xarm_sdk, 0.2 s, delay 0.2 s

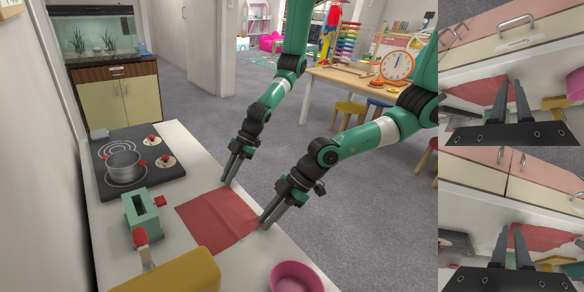R 301 -103 24, 55 11 -83, -20 98 0, 13. L 302 98 24, 55 -11 -83, 20 98 0, 14. Base. Camera 630 415 540, -42 -73 -53, -87 49 1
right.set_servo_cartesian([301.3, -102.9, 23.6, -179.8, 33.8, -168.2])
right.set_gripper_position(134)
left.set_servo_cartesian([301.7, 98.4, 23.9, 179.9, 33.9, 168.3])
left.set_gripper_position(145)
base.move(0.0, 0.0, 0.0)

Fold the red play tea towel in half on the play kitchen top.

right.set_servo_cartesian([295.8, -88.7, 66.0, -179.6, 38.7, -168.1])
right.set_gripper_position(251)
left.set_servo_cartesian([295.2, 84.1, 66.5, 179.7, 38.8, 168.2])
left.set_gripper_position(252)
base.move(-0.1, -0.1, 0.0)
